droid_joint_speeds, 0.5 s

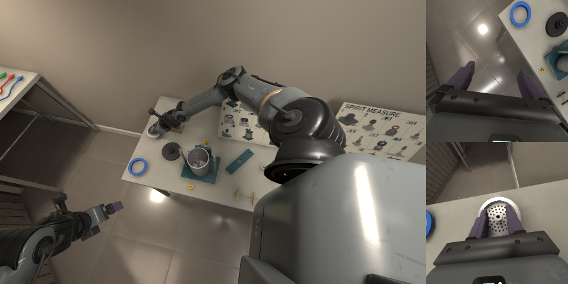R joints 42 55 -82 68 -4 -13 -94, 609 -455 34, 71 0 -71, 0 -100 0, 38. L joints 97 14 -113 87 -54 3 -63, 539 -6 239, 15 -23 -96, -75 -66 4, 94. Torso joints 537. Camera 174 -60 849, 10 -43 -90, -97 -22 0

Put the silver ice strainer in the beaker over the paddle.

[-0.02, -0.04, -0.01, -0.06, 0.03, 0.03, -0.01, 1.00, 0.00, 0.00, 0.00, 0.00, 0.00, 0.00, 0.00, 0.00, 0.000]
